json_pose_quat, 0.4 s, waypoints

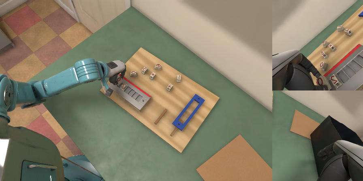R 465 -82 917, 0 0 -100, 100 0 0, 96, tips 15 -12 123, 21 106 124, 4 106 125. L 336 438 891, 0 0 -100, -66 -75 0, 9, tips 15 -28 124, 15 -61 125, 6 -45 63. Base. Camera 413 34 1655, -1 41 -91, 100 -4 -3
{"right": {"position": [0.465, -0.082, 0.917], "rotation": [0.000, -0.707, -0.707, 0.000], "gripper": 0.096, "thumb": [0.015, -0.012, 0.123], "index": [0.021, 0.106, 0.124], "middle": [0.004, 0.106, 0.125]}, "left": {"position": [0.336, 0.438, 0.891], "rotation": [0.001, 0.936, -0.352, 0.002], "gripper": 0.009, "thumb": [0.015, -0.028, 0.124], "index": [0.015, -0.061, 0.125], "middle": [0.006, -0.045, 0.063]}, "base": [0.000, 0.000, 0.000]}

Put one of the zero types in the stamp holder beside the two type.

{"left": {"position": [0.336, 0.437, 0.887], "rotation": [0.008, 0.936, -0.352, 0.003], "gripper": 0.000, "thumb": [0.016, -0.045, 0.119], "index": [0.018, -0.046, 0.120]}}
